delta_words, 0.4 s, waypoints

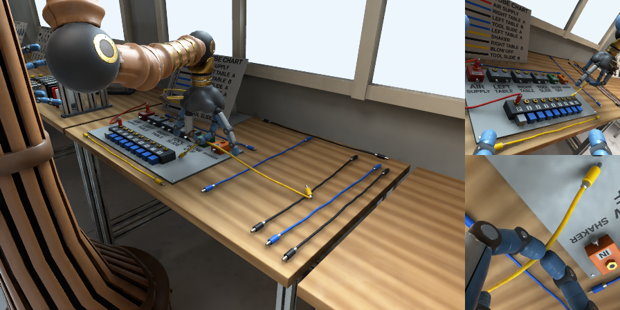R -89 408 927, 0 100 0, 61 0 79, 0, tips 0 -9 164, 121 0 175, 0 10 164, -121 0 174. L -664 261 1171, 98 -2 19, 5 -95 -32, 195, tips 0 110 179, 110 0 179, 0 -109 179, -109 0 179. Camera 505, 0 44 90, 100 0 0

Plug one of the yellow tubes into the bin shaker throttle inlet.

R left 8 up 24 away 10 open 1t500506495i500500499m500492495r499500500 L right 0 tipaway 0t500501500i500500500m500500500r499500500
